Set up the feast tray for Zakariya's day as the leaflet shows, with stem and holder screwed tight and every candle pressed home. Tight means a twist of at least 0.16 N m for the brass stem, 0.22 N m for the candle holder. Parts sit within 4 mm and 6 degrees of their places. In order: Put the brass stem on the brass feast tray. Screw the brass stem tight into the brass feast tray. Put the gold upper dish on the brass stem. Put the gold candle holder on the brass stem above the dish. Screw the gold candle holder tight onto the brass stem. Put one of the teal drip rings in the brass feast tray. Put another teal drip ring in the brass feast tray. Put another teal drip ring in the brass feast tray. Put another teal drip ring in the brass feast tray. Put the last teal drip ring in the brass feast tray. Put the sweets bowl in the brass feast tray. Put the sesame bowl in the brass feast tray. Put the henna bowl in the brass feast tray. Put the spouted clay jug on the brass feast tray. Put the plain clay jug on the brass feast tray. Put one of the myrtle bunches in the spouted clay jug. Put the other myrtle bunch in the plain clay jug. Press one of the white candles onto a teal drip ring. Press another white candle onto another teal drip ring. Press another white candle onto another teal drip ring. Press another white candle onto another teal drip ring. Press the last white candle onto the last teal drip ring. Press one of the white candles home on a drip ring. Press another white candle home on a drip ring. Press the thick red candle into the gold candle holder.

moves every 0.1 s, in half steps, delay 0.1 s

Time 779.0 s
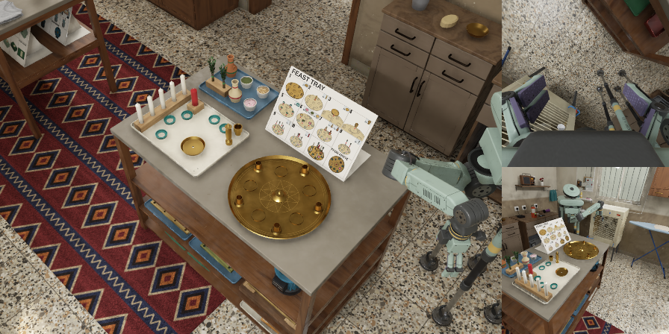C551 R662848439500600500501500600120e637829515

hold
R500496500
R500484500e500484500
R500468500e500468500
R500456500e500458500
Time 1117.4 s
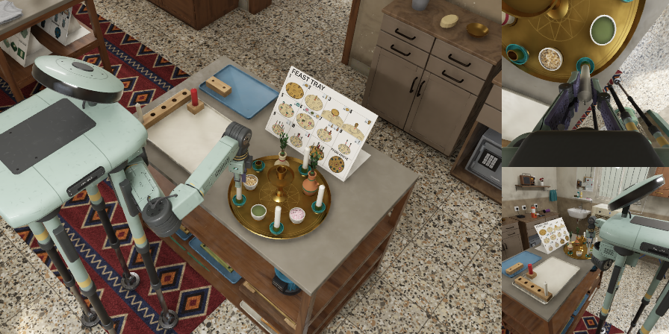C551 R500859522500600500476500403018e444814453

R500512500
R500512500
R500510500
R500510500
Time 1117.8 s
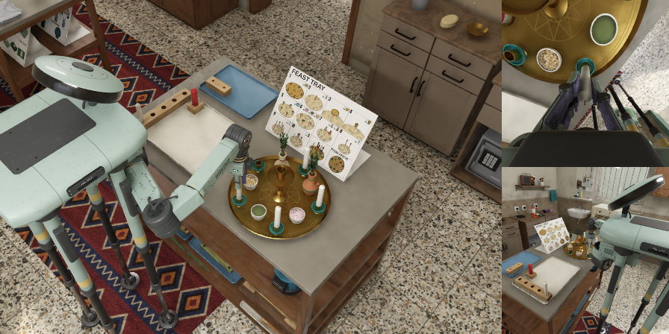C551 R500861522500600500476500403018e444815453

R500512500
R500512500
R500512500
R500512500
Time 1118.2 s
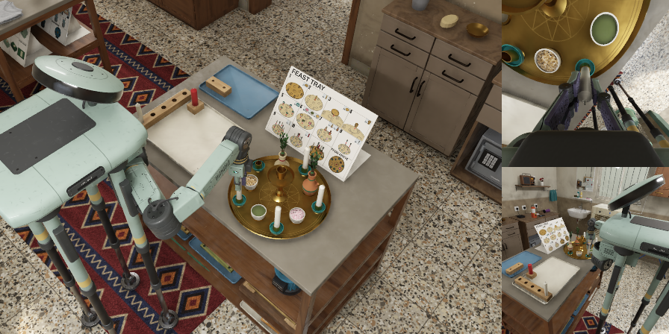C551 R500863521500600500475500403018e444816453

R500500500
R500498500
hold
hold
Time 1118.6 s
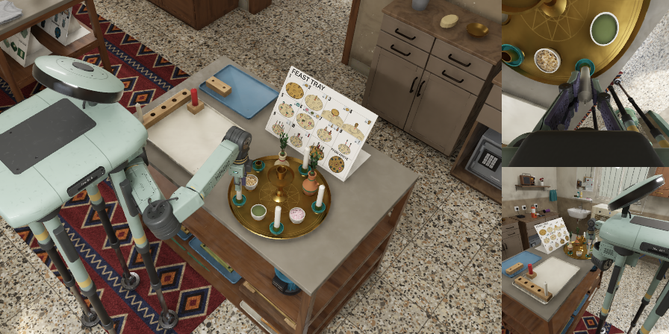C551 R500863521500600500476500403018e444816452

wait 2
R500494502
hold
R500494500
R500498500
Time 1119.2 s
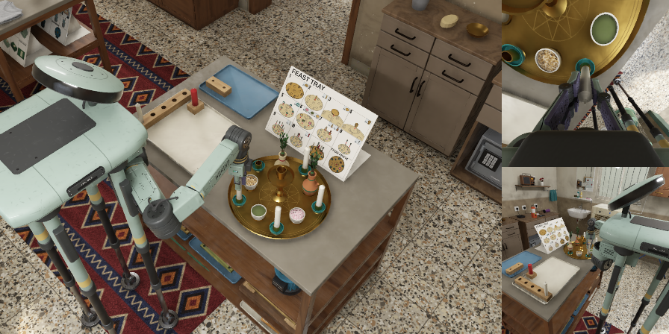C551 R500862522500600500476499403018e444816453

hold
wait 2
R500498500
hold
hold
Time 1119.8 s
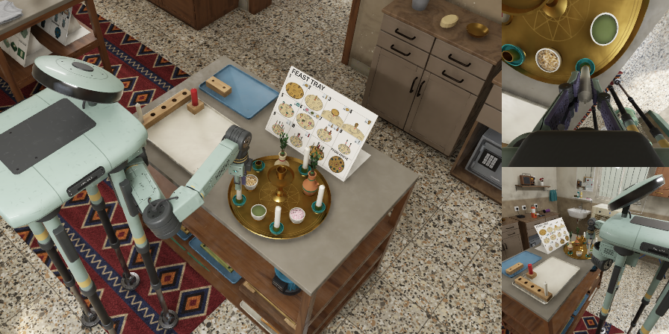C551 R500862522500600500476500403018e444816453

hold
hold
hold
R500498500
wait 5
R500498500
hold
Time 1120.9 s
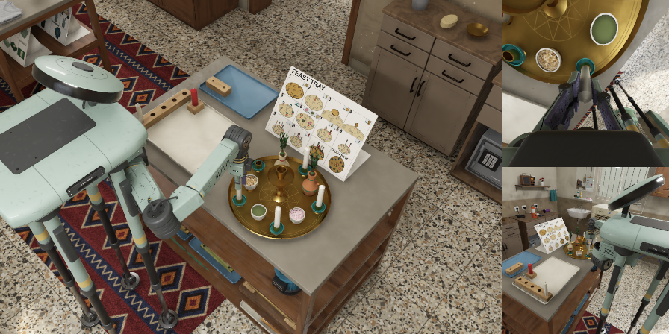C551 R500862522500600500476500403018e444816453

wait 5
R500498500
hold
R500498500
hold
